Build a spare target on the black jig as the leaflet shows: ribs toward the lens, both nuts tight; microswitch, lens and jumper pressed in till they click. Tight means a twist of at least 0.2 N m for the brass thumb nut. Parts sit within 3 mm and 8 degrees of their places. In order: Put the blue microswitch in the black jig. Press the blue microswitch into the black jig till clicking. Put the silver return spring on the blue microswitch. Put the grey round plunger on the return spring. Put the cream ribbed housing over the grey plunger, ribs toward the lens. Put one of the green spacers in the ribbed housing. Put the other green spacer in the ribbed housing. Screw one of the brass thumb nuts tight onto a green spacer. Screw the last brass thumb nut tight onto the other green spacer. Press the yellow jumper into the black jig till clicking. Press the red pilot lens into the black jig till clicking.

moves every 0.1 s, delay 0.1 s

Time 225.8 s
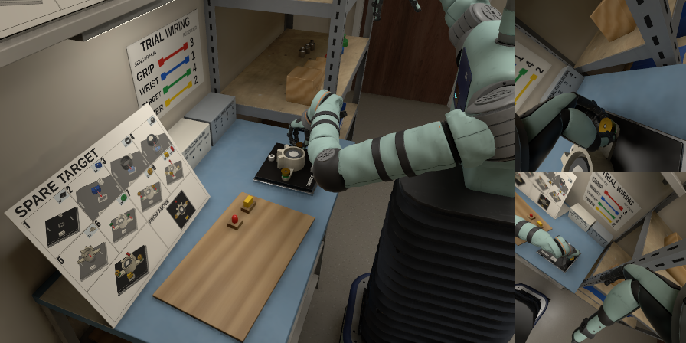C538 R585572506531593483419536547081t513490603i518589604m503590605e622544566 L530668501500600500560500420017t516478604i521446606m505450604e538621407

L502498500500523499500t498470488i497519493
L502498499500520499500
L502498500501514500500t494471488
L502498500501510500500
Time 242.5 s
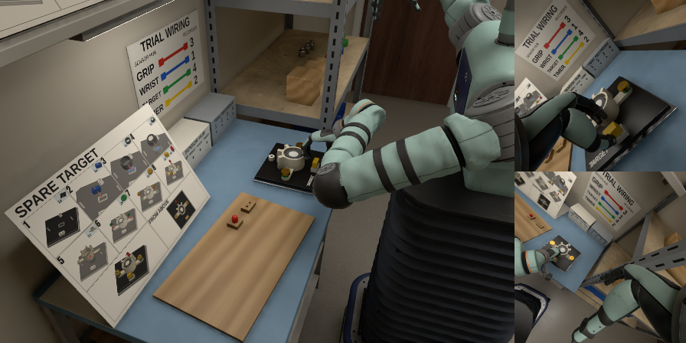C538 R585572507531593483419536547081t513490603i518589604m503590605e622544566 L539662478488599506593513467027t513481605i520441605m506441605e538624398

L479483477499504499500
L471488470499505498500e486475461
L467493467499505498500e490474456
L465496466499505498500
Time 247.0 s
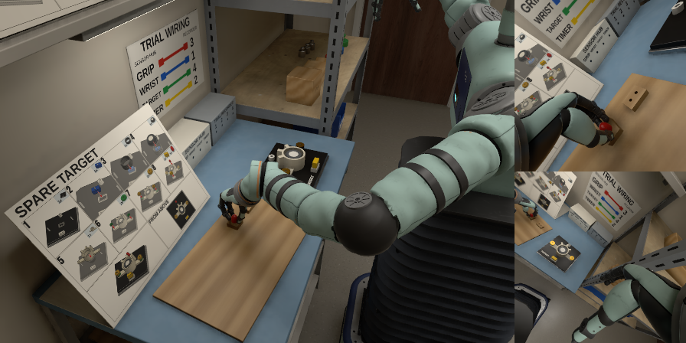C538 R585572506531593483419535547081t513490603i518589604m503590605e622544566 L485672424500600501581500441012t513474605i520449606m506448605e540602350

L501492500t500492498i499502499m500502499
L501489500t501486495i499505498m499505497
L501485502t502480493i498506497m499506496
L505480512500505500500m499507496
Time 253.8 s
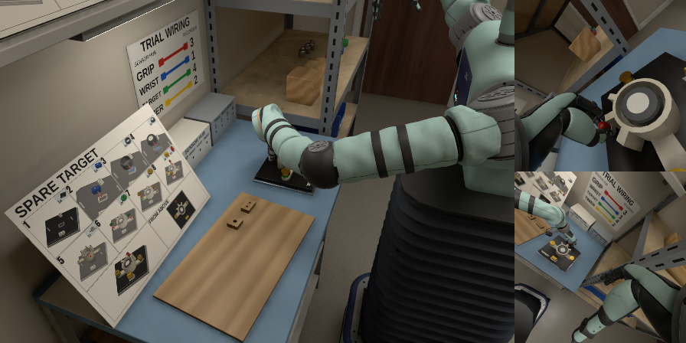C538 R585572506531594483419535547081t513490603i518589604m503590605e622544566 L509669489500600504499504400007t513471604i520451605m506450605e531611398

hold
L501501499t501491497i499504499m500505498
L501499499t500501500i500501500m500501500
L501498500i500499500m500499500
Lt500501500i500498500m500498500
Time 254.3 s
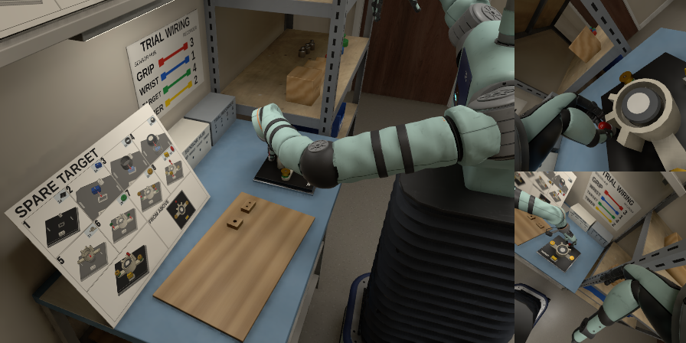C538 R584572506531593483419536547081t513490603i518589604m503590605e622544566 L509669490501600504499504400010t513473605i521451605m506449605e531611398

L501496499t500501500i500497500m500497500
L501493499t500502500i500497500m500497500
L501488499t500509500i500492500m500492500
L500483497t500512499i500489500m500489500
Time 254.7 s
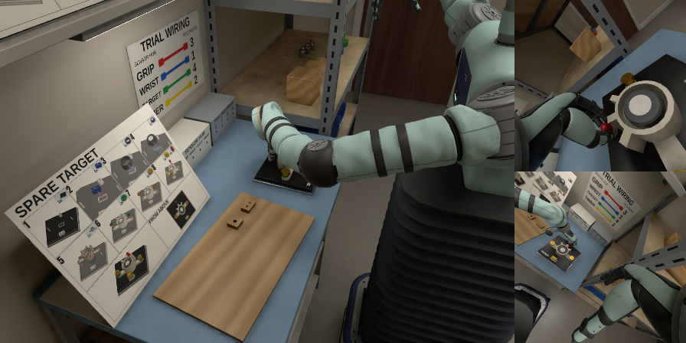C538 R585572506531593483419536547081t513490603i518589604m503590605e622544566 L509666489501600504499504400017t513476605i521447605m506445605e531609397

L501476488500496500500t500510499i500490500m500491500
L503470476500492500500t500505500e491476473
L504470465499488499500
L503472457499486499500
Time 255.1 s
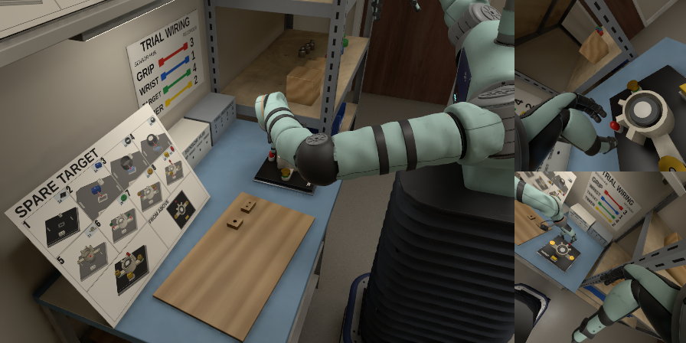C538 R585572507531593483419536547081t513490603i518589604m503590605e622544566 L509655480500600503510503401036t513485605i521437605m506436605e528600386

L503473455499485499500
L504474456499484499500
L504476455499484499500
L505477455498485499500
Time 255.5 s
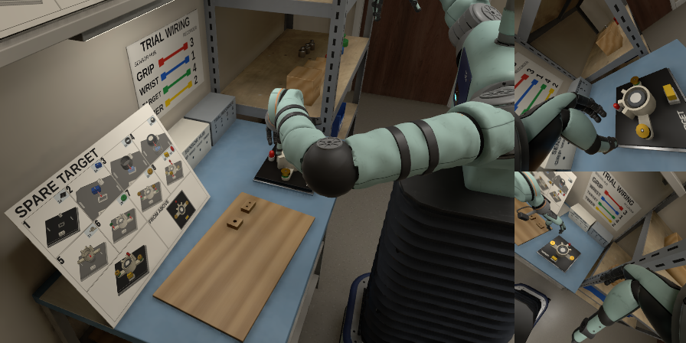C538 R585572506531593483419536547081t513490603i518589604m503590605e622544566 L511644461500600503533503406036t513485605i521437605m506436605e530590366

L505476455498485499500
L505476456499485499500
L505480459499488499500
L504486463499491499500
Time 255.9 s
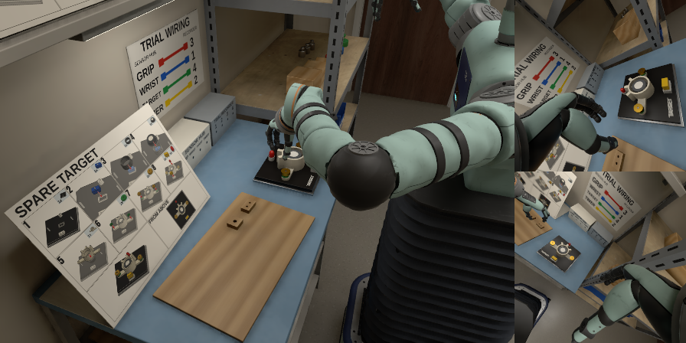C538 R585572506531593483419536547081t513490603i518589604m503590605e622544566 L513635443500600501552501415036t513485605i521437605m506436605e538581350

L503498474499495499500
L502508485
L501507493
hold
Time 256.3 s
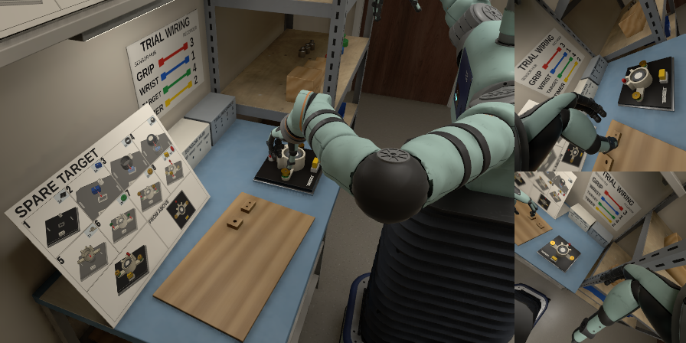C538 R585572506531593483419536547081t513490603i518589604m503590605e622544566 L514636435500600501556500417036t513485605i521437605m506436605e542580344

hold
hold
hold
hold
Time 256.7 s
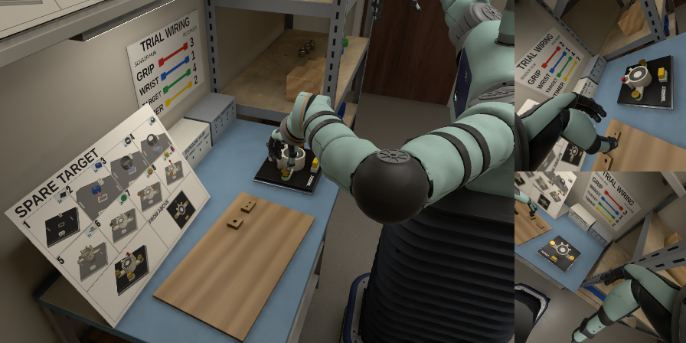C538 R585572506531593483419535547081t513490603i518589604m503590605e622544566 L514636435501600501556500417036t513485605i521437605m506436605e542579344

L501499501
hold
hold
hold
hold
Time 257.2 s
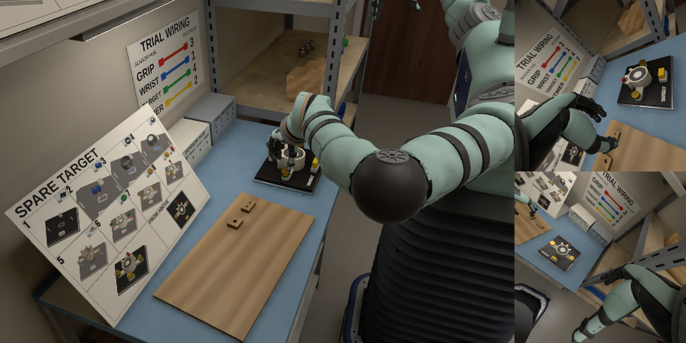C538 R585572506531593483419536547081t513490603i518589604m503590605e622544566 L514636435501600501556500417036t513485605i521437605m506436605e542580344

hold
hold
hold
hold
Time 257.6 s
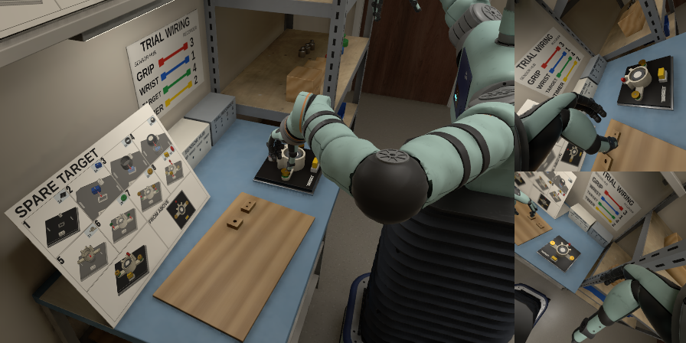C538 R585572506531593483419536547081t513490603i518589604m503590605e622544566 L514636435501600501556500417036t513485605i521437605m506436605e542580344

hold
hold
hold
hold
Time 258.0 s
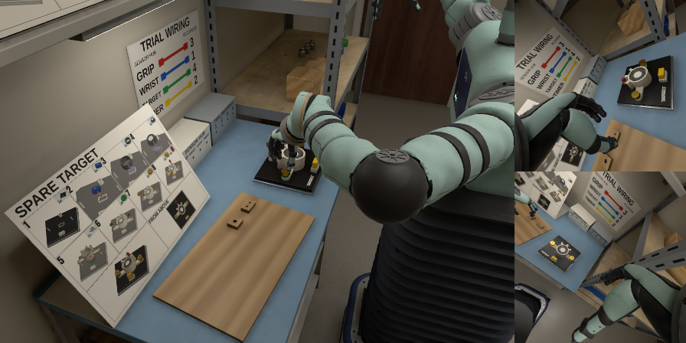C538 R585572506531593483419536547081t513490603i518589604m503590605e622544566 L514636435501600501556500417036t513485605i521437605m506436605e542580344

done
